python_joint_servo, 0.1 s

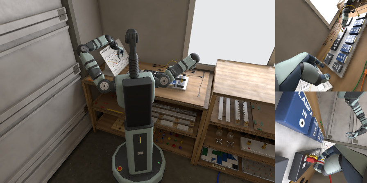R joints 155 60 -24 94 -38 -46 -138, 479 -396 102, 71 19 -68, -13 98 13, 5, tips 12 27 104, 13 53 105, 5 36 61, -8 34 55. L joints 147 31 64 100 49 -30 -50, 480 64 309, 0 0 -100, -71 71 0, 13, tips 13 -21 104, 13 -57 105, 5 -37 62, -9 -34 55. Torso joints 645. Base. Camera -1030 116 996, 81 -10 -58, -15 -99 -3
right.servo_j([2.707, 1.055, -0.426, 1.633, -0.657, -0.798, -2.406])
right.gripper.move(0.005)
right.move_thumb(0.012, 0.027, 0.104)
right.move_index(0.013, 0.053, 0.105)
right.move_middle(0.005, 0.036, 0.061)
right.move_ring(-0.008, 0.034, 0.055)
left.servo_j([2.569, 0.537, 1.122, 1.745, 0.855, -0.530, -0.868])
left.gripper.move(0.013)
left.move_thumb(0.013, -0.021, 0.104)
left.move_index(0.013, -0.057, 0.105)
left.move_middle(0.005, -0.037, 0.062)
left.move_ring(-0.009, -0.034, 0.055)
torso.move(0.645)
base.move(0.000, 0.000, 0.000)

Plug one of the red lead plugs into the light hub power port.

right.servo_j([2.701, 1.055, -0.419, 1.630, -0.655, -0.798, -2.404])
right.gripper.move(0.009)
right.move_thumb(0.013, 0.025, 0.105)
right.move_index(0.013, 0.054, 0.105)
right.move_middle(0.005, 0.037, 0.062)
right.move_ring(-0.009, 0.034, 0.055)
left.servo_j([2.565, 0.536, 1.120, 1.742, 0.854, -0.530, -0.871])
left.move_thumb(0.013, -0.021, 0.105)
left.move_index(0.013, -0.058, 0.105)
